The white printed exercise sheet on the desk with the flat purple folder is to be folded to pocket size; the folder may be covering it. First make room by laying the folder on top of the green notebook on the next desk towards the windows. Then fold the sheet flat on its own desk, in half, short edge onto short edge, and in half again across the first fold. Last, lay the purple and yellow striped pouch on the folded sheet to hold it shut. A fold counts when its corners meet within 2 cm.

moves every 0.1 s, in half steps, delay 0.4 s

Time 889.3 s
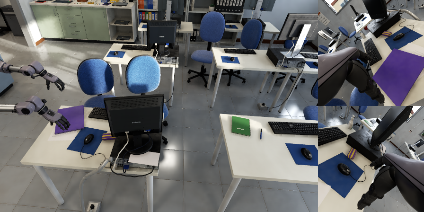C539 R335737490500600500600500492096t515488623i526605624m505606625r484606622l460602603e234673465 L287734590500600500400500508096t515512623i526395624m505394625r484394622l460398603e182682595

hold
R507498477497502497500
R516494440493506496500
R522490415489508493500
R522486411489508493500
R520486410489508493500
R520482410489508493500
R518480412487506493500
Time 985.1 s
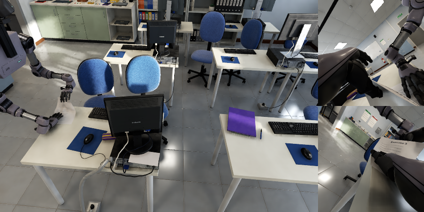C539 R271817568502591542503458591030t555604574i530644596m505655601r480645597l456621585e209738540 L296770591507567426493574567083t515502625i525404626m505404625r485404622l462406607e219734661

hold
hold
hold
L485506505504514499500
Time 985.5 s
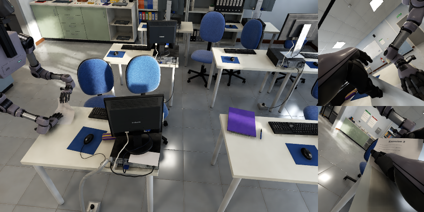C539 R271817568502591542503458591029t555604574i530643597m505654602r480644598l456621585e209738540 L296770589507568427493574567083t515502625i525404626m505404625r485404622l462406607e219735659

L472510508507528497500
L469510511506530499500
L467510511506528499500
L465510510506524499500
L463510510504518499500
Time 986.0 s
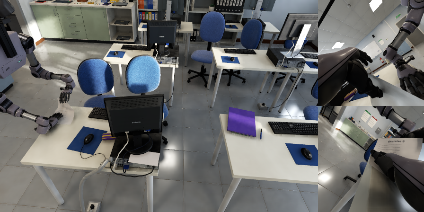C539 R271817568502591542503458591029t555604574i530643597m505653602r480644598l456621585e210738540 L295770590504569427496573569083t515502625i525404626m505404625r485404622l462406607e219735659

L460508511504512501500
L459506509
Rm500497504r500498502 L460504505
L460504503500498500500
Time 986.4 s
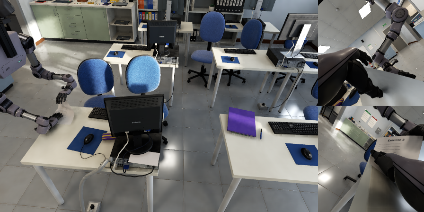C539 R271817568502591542503458591029t555604574i530643597m505653602r480644598l456621585e210738540 L287773592490572431511569571083t515502625i525404626m505404625r485404622l462406607e221735658

L475502501
L492500500500498500500
hold
Rr500499502
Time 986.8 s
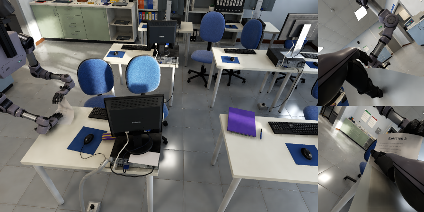C539 R271817568502591542503458591029t555604574i530643597m505654602r480644598l456621585e210738540 L278774594487573433515568572083t515502625i525404626m505404625r485404622l462406607e216734659

hold
Rm500496503
hold
L507498497
